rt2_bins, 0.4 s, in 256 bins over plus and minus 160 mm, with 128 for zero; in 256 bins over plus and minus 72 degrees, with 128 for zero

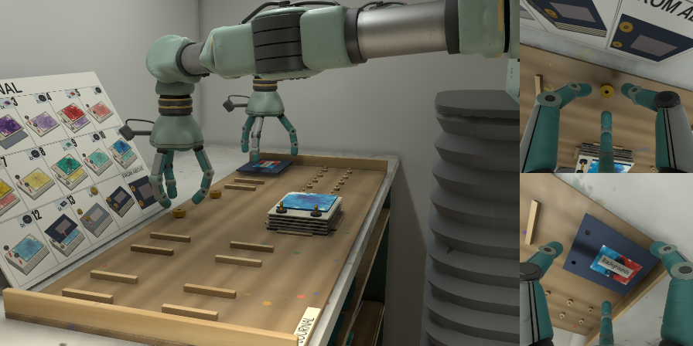R 618 -352 58, 0 1 -100, 0 -100 -1, 130, tips 0 -73 147, 63 36 146, -64 37 147. L 651 55 50, 0 0 -100, 72 -69 0, 48, tips 0 32 147, 27 -16 147, -28 -16 147. Base. Camera 201 937 325, 31 -92 -23, -95 -32 0

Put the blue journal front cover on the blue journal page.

0 128 129 121 128 128 128 20 128 128 128 128 128 128 128 128 128 128 128 128 128 128 128 169 128 128 128 128 128 128 128 128 128 128 128 128
